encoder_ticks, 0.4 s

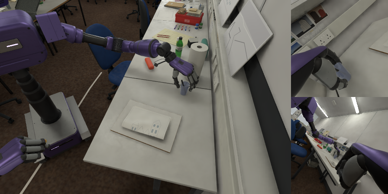R joints 71 24 -64 72 139 -59 -79, 791 54 133, -10 69 -72, -10 71 69, 0, tips 37 77 141, 30 82 217, 11 76 130, -17 70 116, -39 68 105. L joints 25 62 10 72 50 -54 4, 787 1063 71, 23 11 -97, -88 -41 -26, 78, tips 26 -27 218, 37 -133 220, 7 -131 219, -22 -131 213, -48 -155 191. Torso joints 321. Camera 1433 297 977, -58 36 -73, 53 85 0
2851,2326,1319,2866,3627,1378,1149,0,37,77,141,30,82,217,11,76,130,-17,70,116,-39,68,105,2331,2750,2167,2864,2621,1432,2092,78,26,-27,218,37,-133,220,7,-131,219,-22,-131,213,-48,-155,191,321

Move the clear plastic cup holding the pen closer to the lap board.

2851,2326,1319,2866,3627,1378,1149,0,37,77,141,30,84,218,11,76,130,-17,70,116,-39,68,105,2330,2750,2167,2865,2621,1432,2092,64,26,-34,218,37,-124,220,7,-122,219,-22,-123,213,-49,-157,191,321
